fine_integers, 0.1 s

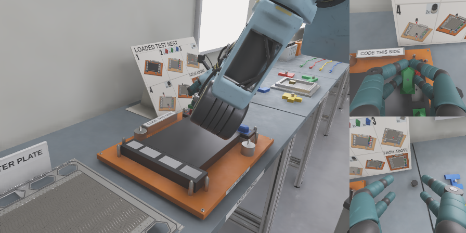R 520 -239 273, 64 6 -76, 10 -99 0, 50, tips 19 -33 131, 19 33 131, -19 33 131, -19 -33 131. L 454 95 130, 64 11 -76, 18 -98 0, 0, tips 19 9 128, 19 -6 127, -19 -17 131, -19 17 131. Base. Camera -183 688 449, 71 -57 -41, -61 -79 4
51994,-23880,27259,-29161,-1490,-10650,4984,1858,-3310,13115,1857,3294,13137,-1857,3293,13091,-1857,-3303,13086,45355,9453,12951,-28831,-2612,-10552,0,1856,936,12825,1857,-613,12701,-1857,-1703,13068,-1857,1721,13063,0,0,0

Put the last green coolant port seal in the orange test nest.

51992,-23915,27254,-29150,-1497,-10657,5000,1858,-3284,13113,1857,3287,13135,-1857,3260,13094,-1857,-3287,13091,43027,6460,11392,-28462,-3713,-10229,0,1856,910,12814,1857,-569,12678,-1857,-484,12680,-1857,509,12679,16,-9,-4
